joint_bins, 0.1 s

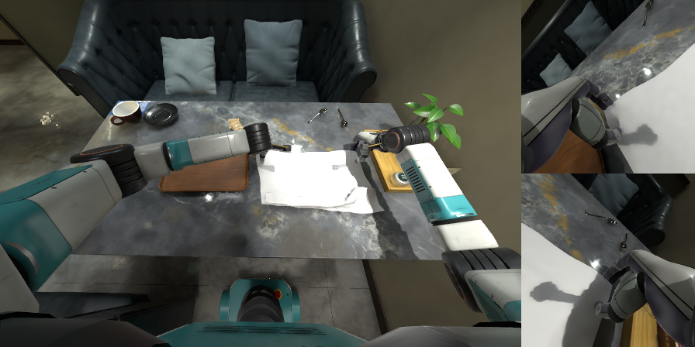R joints 15 38 -9 91 34 -61 9, 545 -363 27, -1 0 -100, 100 0 -1, 44, tips 15 18 122, 24 77 123, 6 77 123, -8 31 78, -18 32 70. L joints 55 23 -82 93 19 -74 76, 537 1 29, -1 0 -100, -100 0 1, 44, tips 15 -18 122, 24 -77 123, 6 -77 123, -9 -31 79, -18 -32 70. Torso joints 409. Camera 115 1 563, 53 1 -85, 2 -100 0

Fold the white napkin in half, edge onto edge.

127 127 128 127 126 130 128 121 128 128 128 128 128 128 128 128 128 128 128 128 128 128 128 127 128 128 126 127 130 128 120 128 128 128 128 128 128 128 128 128 128 128 128 128 128 128 128
